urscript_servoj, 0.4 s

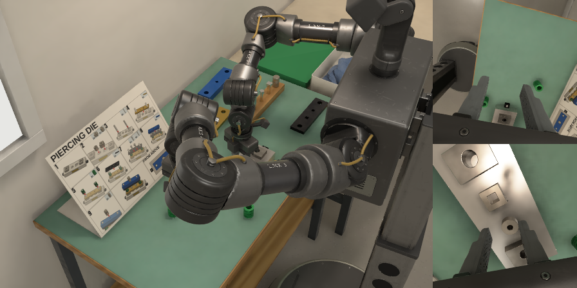R joints 88 -3 -111 101 -69 -6 126, 412 3 922, 0 0 -100, -92 38 0, 38. L joints 137 56 -126 132 -77 22 63, 388 371 1155, 0 0 -100, 99 -13 0, 44. Torso joints 829. Base. Camera -41 1043 2119, 33 -63 -70, -89 -45 -2
servoj([1.5400, -0.0461, -1.9406, 1.7621, -1.2122, -0.0963, 2.1908]) # right
rq_move(167) # right
servoj([2.3910, 0.9749, -2.1944, 2.3100, -1.3458, 0.3761, 1.1056]) # left
rq_move(152) # left
set_torso([0.829])
set_base([0.000, 0.000, 0.0000])

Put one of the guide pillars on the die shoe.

servoj([1.6762, 0.1593, -1.9166, 1.9269, -1.2261, -0.0141, 2.1152]) # right
set_base([0.000, 0.000, 0.0003])
